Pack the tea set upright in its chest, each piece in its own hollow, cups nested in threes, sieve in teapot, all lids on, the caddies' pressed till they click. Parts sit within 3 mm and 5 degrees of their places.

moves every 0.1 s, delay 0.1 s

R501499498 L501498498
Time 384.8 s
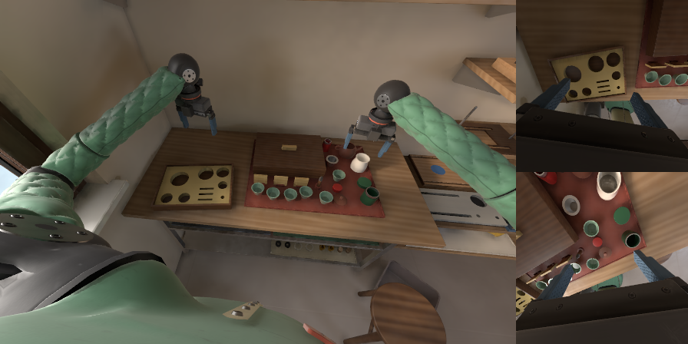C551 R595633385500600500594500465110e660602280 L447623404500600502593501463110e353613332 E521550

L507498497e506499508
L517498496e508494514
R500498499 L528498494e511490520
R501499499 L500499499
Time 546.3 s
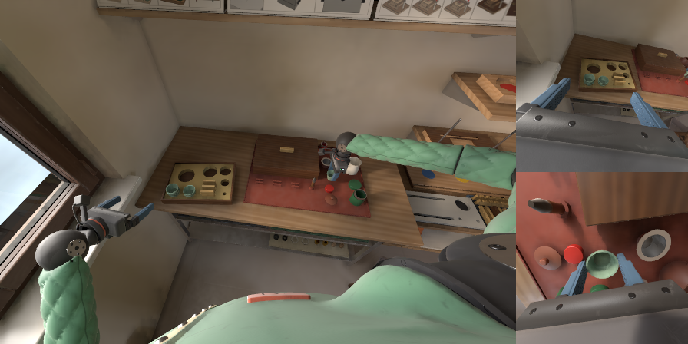C553 R591699402499600500501500600055e667590315 L402645334519549585598501478110e417676179 E487552

R492458498
R484458496e501487504
R473466495
R463476495
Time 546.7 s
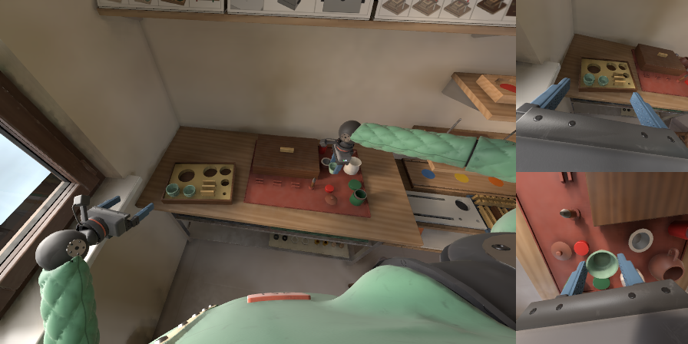C553 R588685401499600500501500600055e668586315 L402646335519549585598501478110e416676179 E487552

R456488493
R454494493
R452497493
R451498494
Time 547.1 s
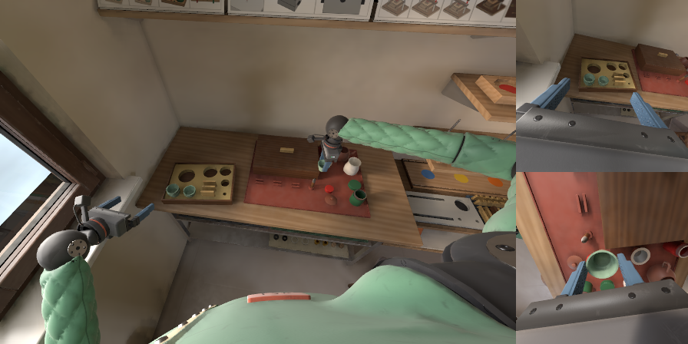C553 R570680399499600500501500600055e661592322 L402646335519549585598501478110e417676179 E487552

R451498493e475518523
R452498493
R453498493
R453497493
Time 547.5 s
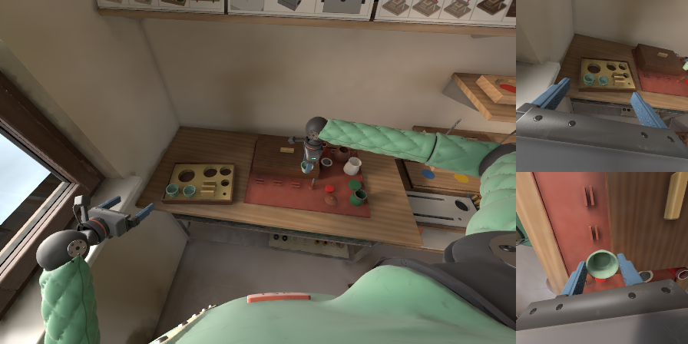C553 R553679397500600500501500600055e654597329 L402646334519549585598501478110e417676179 E487552

R452498492
R453499493
R453499492
R452498492e465515522
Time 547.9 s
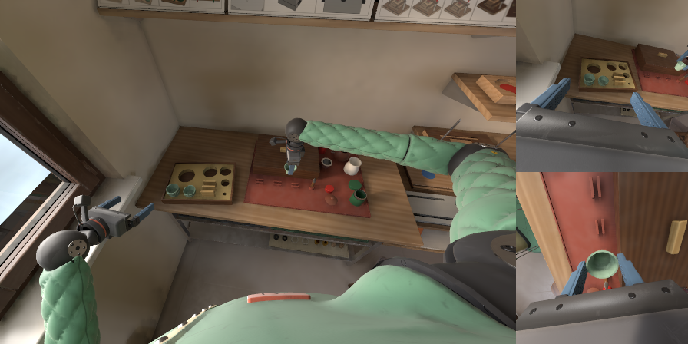C553 R534679395499600500501500600055e643604336 L402646334519549585598501478110e417676179 E487552

R451497492
R452497492
R451498492
R453499494
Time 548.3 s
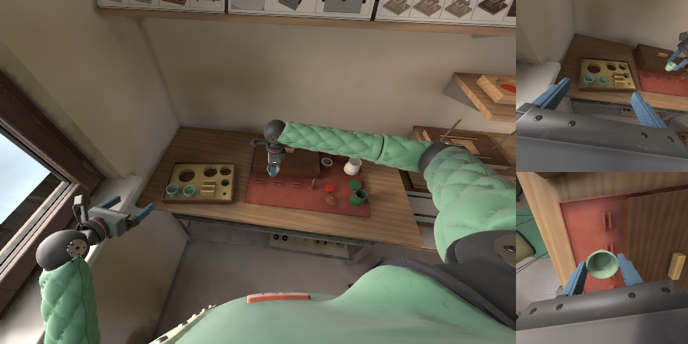C553 R512679392500600500501500600055e626612346 L403646334519549585598501478110e418676179 E487552

R451499493
R453499492
R453499492
R453498492
